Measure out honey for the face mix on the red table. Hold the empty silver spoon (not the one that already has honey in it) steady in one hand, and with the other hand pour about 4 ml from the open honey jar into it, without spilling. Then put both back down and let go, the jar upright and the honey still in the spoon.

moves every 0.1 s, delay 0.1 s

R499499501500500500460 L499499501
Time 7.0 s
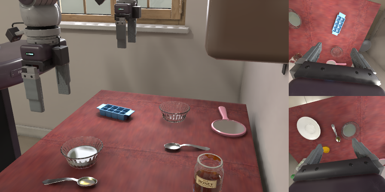C522 R451563388500600500526500596094e406460415 L488548476500600500527500596094e435457505

R504501503500500499460
R511505505500499498460
R521510509499498497486
R531515513499497495500
R538518515499497494500
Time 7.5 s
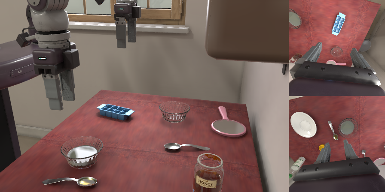C522 R458567391503600499525500597044e409462415 L488548476500600500527500596094e435457505

R541520516499497493500
R542520518499496492500
R542520518499496492500
R542520517499497492500
R543520517499497492500
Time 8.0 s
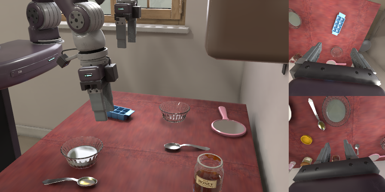C522 R481579401515599498518499598044e424471416 L488548476500600500527500596094e435457506

R543519518499496492500
R543519518499496492500
R542520517499496492500
R542520517499496492500
R542519517499497492500
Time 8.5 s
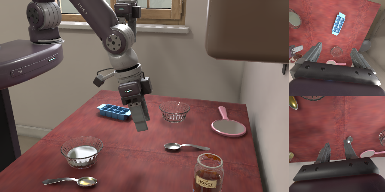C522 R505591411527596498511499599044e438485419 L488548476500600500527500596094e435457506

R543519518499497492500
R541518517499496492500
R539518516499496492500
R533515513499497493500
R524510510499498495500
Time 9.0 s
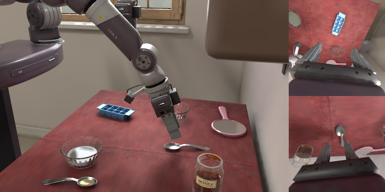C522 R525600419538593498505500600044e450502424 L488548476500600500527500596094e435457506

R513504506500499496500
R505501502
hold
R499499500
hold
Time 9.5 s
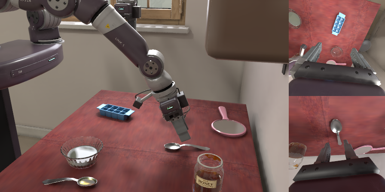C522 R532604422542591499503500600044e452509426 L488548476500600500527500596094e435457506

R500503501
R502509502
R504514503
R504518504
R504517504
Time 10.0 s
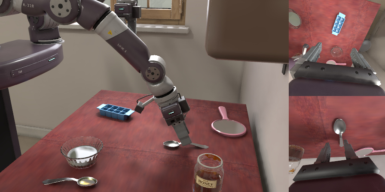C522 R533608423542591499503500600044e454513426 L488548476500600500527500596094e435457506

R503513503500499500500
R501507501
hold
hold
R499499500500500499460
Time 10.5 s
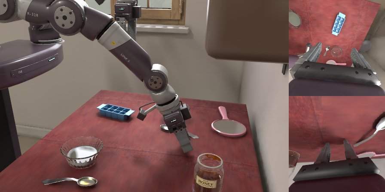C522 R535614424542591499502500600044e455520426 L488548476500600500527500596094e435457506

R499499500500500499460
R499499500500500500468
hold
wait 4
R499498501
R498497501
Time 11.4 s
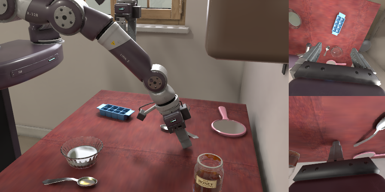C522 R535614424542591499502500600000e455520426 L488548476500600500527500596094e435457506

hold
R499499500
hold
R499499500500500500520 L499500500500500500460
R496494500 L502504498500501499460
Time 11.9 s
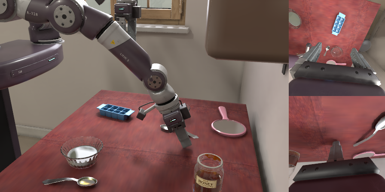C522 R535614424542591499502500600000e455519427 L488548476500600500527500596094e435457506

R492487499500500500540 L507510495500501499460
R488479493499502498540 L514519491499502499474
R483473484499503496540 L521528486499504498500
R484476472498506492534 L525534483499505496500
R489485458497509487500 L528537482498506496500
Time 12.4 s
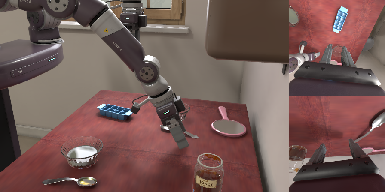C522 R530606421545589498504501600087e451508425 L495556472501600499531501595032e442462501

R493492453497509486500e480504482 L527535483498505496500e517516492
R495495457497509487500 L523531485498504496500e522525487
R496495459497509487500e466534490 L522528486499504497500e511514493
R496496457497509487500 L524531485498505497500
R493495454496510486500e462546493 L527536482498505496500e515520492
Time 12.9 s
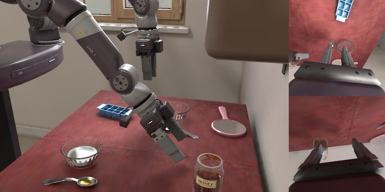C522 R527601399564575486520501598094e439511417 L509575463507600496539501592032e456476493

R495497461497508489500 L529538482498505496500
R494496470498506491500 L530538481499505496500
R496498484499503495500 L529537482499505496500
R498498495499501498500 L526533484498505496500
L520527488498504496500
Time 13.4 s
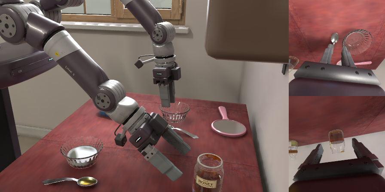C522 R525600382574562475532500595094e428523414 L525595453511599494548500588032e469498485

R499499500 L514518491498503497500
L507509495
Re494513502 Le499512501
hold
L500499501
